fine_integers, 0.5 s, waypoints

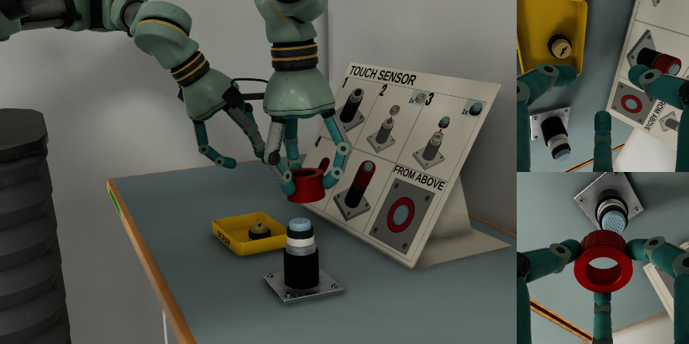R 527 -80 166, 5 -1 -100, 91 40 4, 45, tips 0 -30 146, 27 16 146, -26 15 146. L 526 156 159, 53 -3 -85, 63 69 37, 53, tips 0 35 147, 30 -18 147, -30 -17 147. Base. Camera 191 -865 409, 31 91 -26, 94 -34 -4
52677,-8008,16624,16861,25901,283,4493,0,-3011,14600,2677,1600,14576,-2627,1466,14595,52557,15591,15879,10430,23883,2603,5347,0,3458,14678,3020,-1779,14669,-2995,-1728,14675,0,0,0

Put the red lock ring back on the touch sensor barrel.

52657,-6104,12112,16733,26565,-50,3026,0,-1073,13874,-152,26,12985,182,194,13198,52542,19694,15954,9951,22994,3086,5304,0,3412,14660,2956,-1721,14698,-2993,-1736,14681,1,6,1
